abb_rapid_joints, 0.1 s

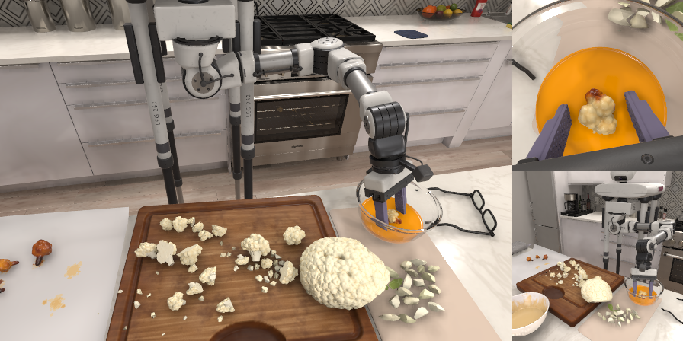R joints -91 97 90 101 97 71 -39, 704 373 946, 33 18 -93, 45 -89 -1, 59. Torso joints 636. Camera 1104 -33 1451, -76 18 -62, 21 98 2
MoveAbsJ [-91.0,97.0,90.5,100.6,97.2,71.0,-38.9], vmax, fine, tool0;
g_MoveTo 59.1;
Set_torso [636.1];

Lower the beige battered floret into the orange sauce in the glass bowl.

MoveAbsJ [-91.6,98.4,88.8,101.0,95.5,72.3,-38.6], vmax, fine, tool0;
